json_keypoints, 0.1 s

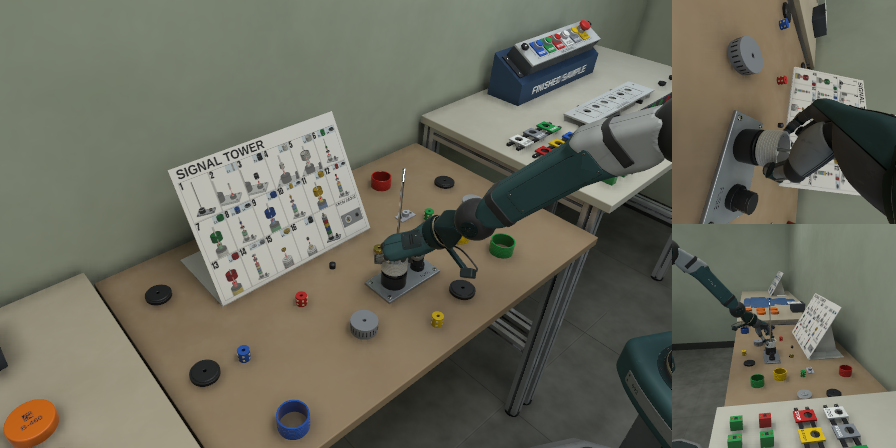R 458 -409 75, -7 -57 -82, 99 -12 0, 33, tips 15 14 124, 15 79 125, 6 45 62. Base. Camera 769 405 827, -17 -78 -61, -98 22 1
{"arm": {"points": [466.1, -341.1, 173.9, 431.5, -406.0, 75.5, 483.8, -412.4, 75.4], "thumb": [14.9, 14.2, 124.1], "index": [14.8, 78.8, 125.3], "middle": [6.2, 45.0, 62.4]}, "base": [0.0, 0.0, 0.000]}

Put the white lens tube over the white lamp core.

{"arm": {"points": [465.5, -339.8, 173.8, 438.4, -405.7, 75.4, 475.4, -410.3, 75.4], "thumb": [15.4, 29.5, 122.1], "index": [16.1, 64.0, 123.4]}}
